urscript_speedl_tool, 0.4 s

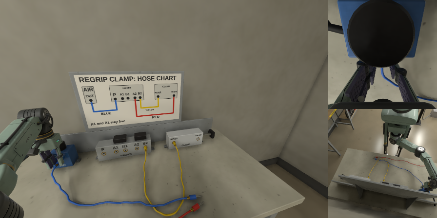R -526 434 407, 0 100 0, 97 0 23, 27. Base. Camera 499, 0 36 93, 100 0 0

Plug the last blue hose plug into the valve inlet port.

speedl(in_tool([-0.150, 0.097, -0.092, 0.01, 0.01, 0.38]), a=5)
rq_move(162)
set_base([0.000, 0.000, 0.000])
